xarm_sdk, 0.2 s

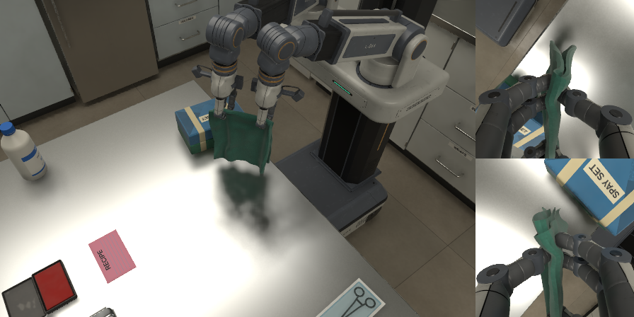R 564 83 1074, 2 -4 -100, -79 -62 0, 0, tips 0 -7 143, 12 8 145, -12 8 144. L 499 169 1074, 4 -6 -100, 79 62 0, 0, tips 0 7 143, 12 -7 145, -12 -8 145. Camera 963 734 1810, -36 -53 -77, -82 57 0
right.set_servo_cartesian([563.8, 82.8, 1073.8, 179.7, -2.5, -51.9])
right.set_gripper_position(0)
right.move_thumb(0.0, -7.0, 142.8)
right.move_index(11.5, 7.6, 144.7)
right.move_middle(-11.5, 7.8, 144.2)
left.set_servo_cartesian([499.2, 168.6, 1073.8, -179.8, 4.3, 128.1])
left.set_gripper_position(0)
left.move_thumb(0.0, 7.1, 143.3)
left.move_index(11.5, -6.9, 144.6)
left.move_middle(-11.5, -7.8, 145.0)

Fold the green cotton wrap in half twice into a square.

right.set_servo_cartesian([567.8, 85.9, 1061.6, 179.7, -2.5, -51.9])
right.move_thumb(0.0, -0.4, 139.8)
right.move_index(11.5, 3.0, 142.6)
right.move_middle(-11.5, 2.9, 142.3)
left.set_servo_cartesian([500.7, 169.8, 1061.6, -179.8, 4.3, 128.1])
left.move_thumb(0.0, -0.6, 140.0)
left.move_index(11.5, -1.2, 142.4)
left.move_middle(-11.5, -1.3, 142.2)
